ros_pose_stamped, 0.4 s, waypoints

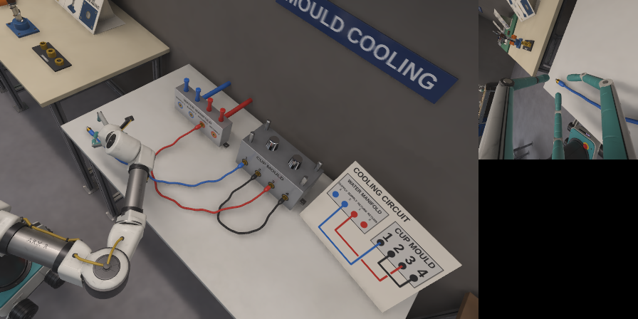R 530 -159 99, 36 74 -58, -25 -52 -82, 44, tips 0 -28 199, 24 14 199, -25 14 199. Base. Camera 63 -832 1030, 57 16 -81, 49 -85 18
pose: {position: {x: 0.5305, y: -0.1590, z: 0.0988}, orientation: {x: -0.865, y: 0.198, z: -0.103, w: 0.449}}
gripper: {position: 0.0436}
thumb: {thumb_x: 0.0000, thumb_y: -0.0282, thumb_z: 0.1993}
index: {index_x: 0.0241, index_y: 0.0142, index_z: 0.1994}
middle: {middle_x: -0.0246, middle_y: 0.0143, middle_z: 0.1995}
base: {forward: 0.0000, left: 0.0000, turn_left: 0.000}

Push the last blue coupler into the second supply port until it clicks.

pose: {position: {x: 0.5142, y: -0.1270, z: 0.0489}, orientation: {x: -0.884, y: 0.121, z: -0.062, w: 0.448}}
gripper: {position: 0.0433}
index: {index_x: 0.0241, index_y: 0.0143, index_z: 0.1993}
middle: {middle_x: -0.0242, middle_y: 0.0141, middle_z: 0.1996}
base: {forward: 0.0001, left: 0.0000, turn_left: 0.000}
